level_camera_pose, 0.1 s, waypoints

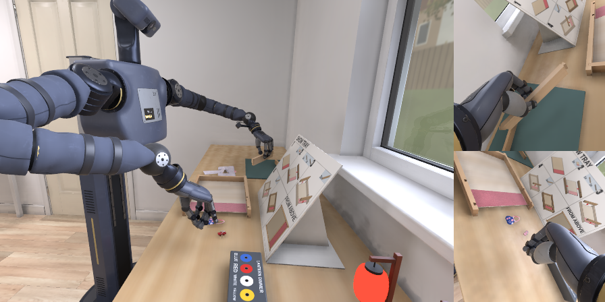R -81 335 558, 0 100 0, 83 0 56, 0, tips 12 49 121, 21 49 125, 3 50 125, -12 51 122, -28 87 110. L 198 304 1154, 10 99 -6, -63 11 77, 5, tips 17 -35 124, 21 -57 126, 4 -54 125, -13 -50 122, -28 -52 109. Base. Camera 408, 0 24 97, 100 -2 0
R480584389500600500583500556000t500500500i500500500m500500500r500500500l500500500 L550576539510599494437511577005t500500500i500500500m500500500r500500500l500500500 B500500500

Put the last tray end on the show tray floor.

R480584389500600500582500557000t508527484i498482492m502491495r500501500l500501500 L542576533508599493448511585000t495467484i499523489m501508496r502505498l500499500 B500500499
